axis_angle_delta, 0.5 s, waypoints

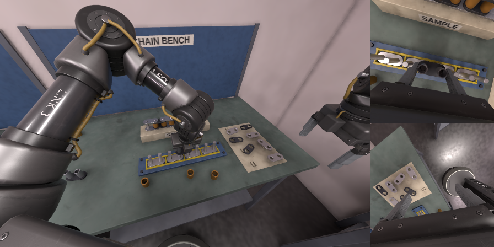R 448 -332 231, 0 0 -100, -98 -18 0, 110. L 476 95 88, 33 17 -93, 45 -89 0, 66. Base. Camera 133 17 534, 74 15 -66, 20 -98 0

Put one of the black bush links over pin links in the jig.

right position: 0.0 0.0 0.0
left position: 0.0 0.0 -2.4; gripper: 5.6
base: 0.0 0.0 0.0
